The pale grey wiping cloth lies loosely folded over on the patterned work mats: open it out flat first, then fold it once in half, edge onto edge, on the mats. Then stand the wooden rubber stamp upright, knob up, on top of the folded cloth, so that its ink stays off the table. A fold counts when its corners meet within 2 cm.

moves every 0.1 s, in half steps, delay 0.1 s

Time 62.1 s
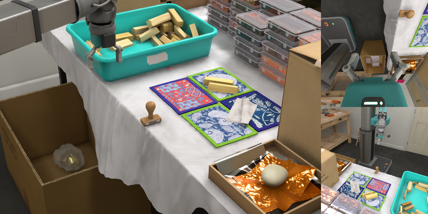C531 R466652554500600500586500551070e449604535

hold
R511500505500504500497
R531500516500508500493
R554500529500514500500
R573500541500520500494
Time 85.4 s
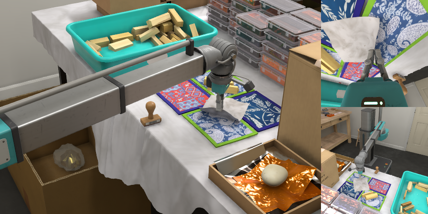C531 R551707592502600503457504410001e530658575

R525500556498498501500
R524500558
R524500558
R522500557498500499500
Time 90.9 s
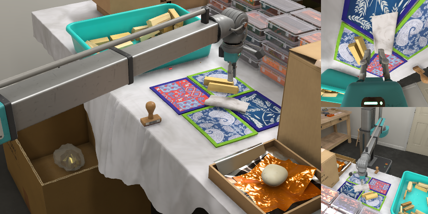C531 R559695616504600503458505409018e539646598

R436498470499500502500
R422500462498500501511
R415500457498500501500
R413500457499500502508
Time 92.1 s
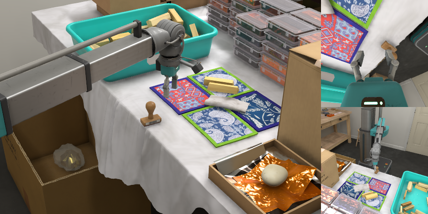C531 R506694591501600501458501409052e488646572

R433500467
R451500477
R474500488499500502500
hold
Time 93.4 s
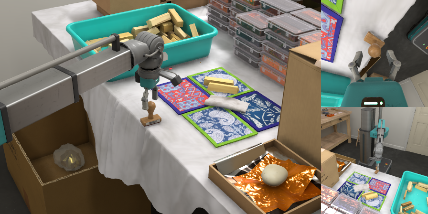C531 R495703586500600500458500409055e478655567

R500524500e500524500
hold
hold
hold
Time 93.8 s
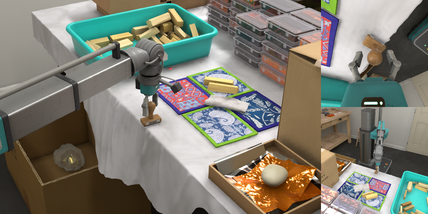C531 R495706586500600500458500409055e478658567

hold
R500500500500500500460
R500500500500500500460
R500500500500500500460
R500500500500500500460
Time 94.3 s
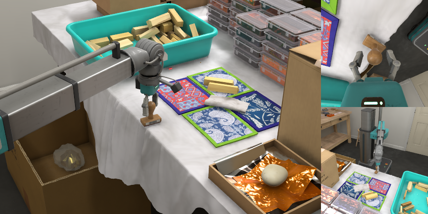C531 R495706586500600500458500409044e478658567

R500500500500500500460
R500500500500500500464
hold
hold
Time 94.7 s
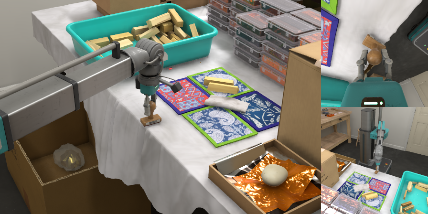C531 R495706586500600500458500409029e478658567

hold
hold
R500496500
R500482500e500482500
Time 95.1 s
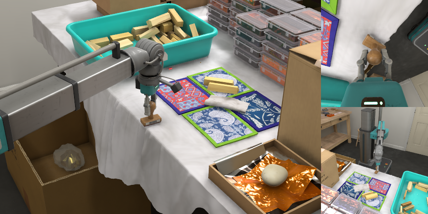C531 R495706586500600500458500409029e478657567

R500466500e500466500
R500458500e500458500
R500462500e500462500
R500476500e498476499
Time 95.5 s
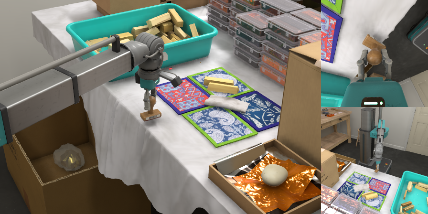C531 R495699586500600500458500409029e478650567

hold
hold
hold
hold
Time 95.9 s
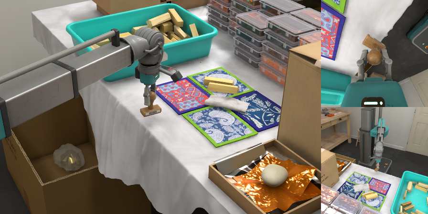C531 R495698586500600500458500409029e478649567

R517500507500506500500
R537500516500514500500
R561500525500522500500
R577500530500528500500
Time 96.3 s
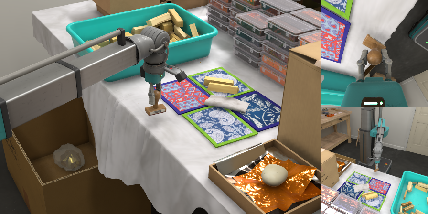C531 R503698589500600500450500414029e485649570

R584500534500530500500
R584500534501530498500
R582498533501530498500
R582500531500530500500
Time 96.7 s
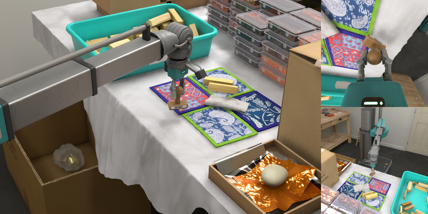C531 R523697597500600500429500429029e503649578

R584500532500530500500
R584500532501532498500
R584498534501532498500
R584498534500530500500
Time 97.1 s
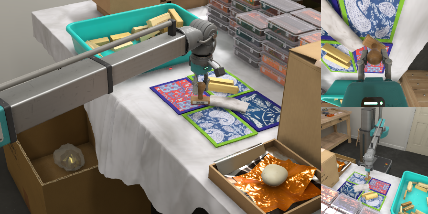C531 R539698603500600500416500446029e520649586

R584500534500530500500
R581500531500530500500
R565500526501524498500
R547500518501516498500
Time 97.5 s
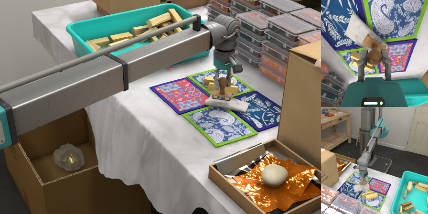C531 R556698609500600500407500464029e537649593

R522500509500508500500
R508500502
hold
hold
hold
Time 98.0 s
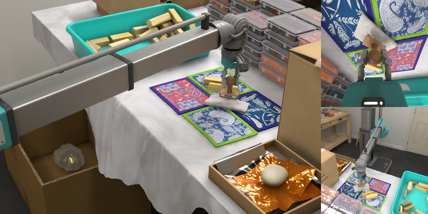C531 R559698611500600500405500468029e540649594

hold
R500500500
R500502500
R500504500
R500506500
R500506500
R500506500
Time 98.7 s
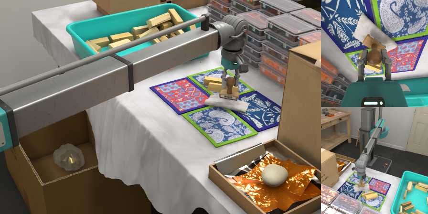C531 R559699611500600500405500468029e540650594

R500506500
R500508500
R498510499
R498510499
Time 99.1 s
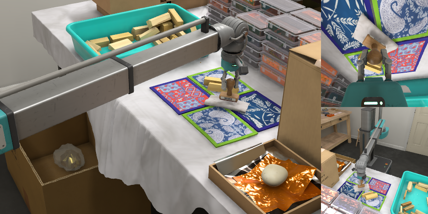C531 R559701611500600500405500468029e540652594

R500508500
R500508500
R500510500
R500510500
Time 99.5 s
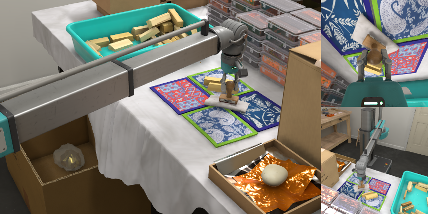C531 R559703611500600500405500468029e540654594

R500510500
R500510500
R500510500
R500508500
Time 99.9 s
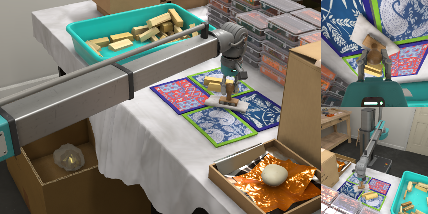C531 R559705611500600500405500468029e540656594

R500498500
hold
hold
hold
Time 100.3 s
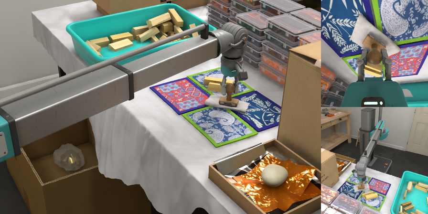C531 R559705611500600500405500468029e540656594

hold
R500500500500500500526
hold
hold
hold
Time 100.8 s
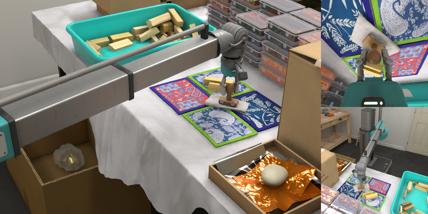C531 R559705611500600500405500468039e540656594

hold
hold
hold
hold
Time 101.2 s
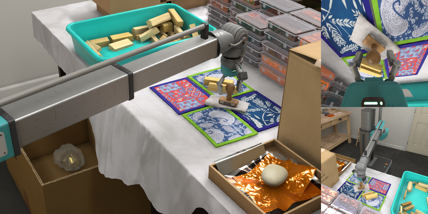C531 R559705611500600500405500468055e540656594

R500498500
R500490500e500490500
R500474500e500474500
R500456500e500462500
R500444500e500456500
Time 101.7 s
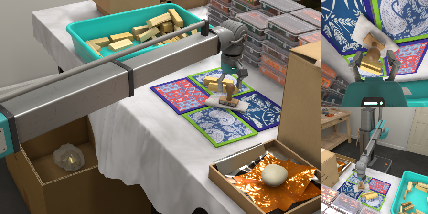C531 R559700611500600500405500468055e540651594

R500440500e500456500
R500442500e500456500
R500444500e500456500
R500446500e500456500
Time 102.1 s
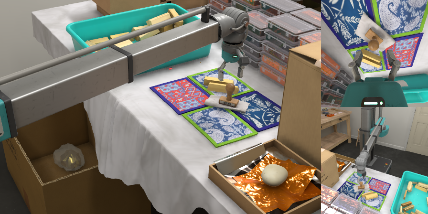C531 R559689611500600500405500468055e540641594

R500454500e500456500
R500472500e500472500
hold
R500502500
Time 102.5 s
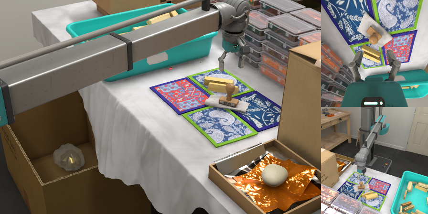C531 R559684611500600500405500468055e540635594

hold
hold
hold
hold
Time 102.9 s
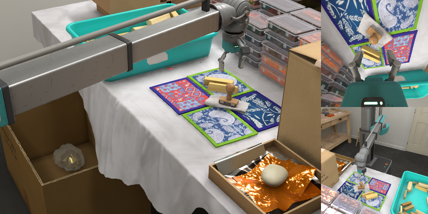C531 R559684611500600500405500468055e540635594

hold
hold
hold
hold
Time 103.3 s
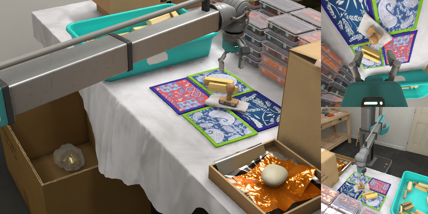C531 R559684611500600500405500468055e540635594

done
